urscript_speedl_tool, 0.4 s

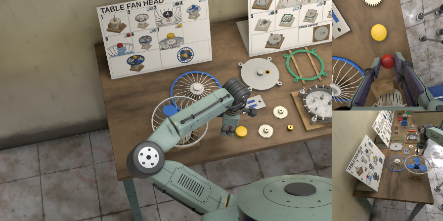R 195 1404 699, 0 100 0, -10 0 -100, 30. Base. Camera 1488, -1 88 48, 100 2 0

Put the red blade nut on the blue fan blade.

speedl(in_tool([-0.020, 0.000, -0.073, 0.00, 0.00, -0.44]), a=5)
rq_move(210)
set_base([0.000, 0.000, 0.000])
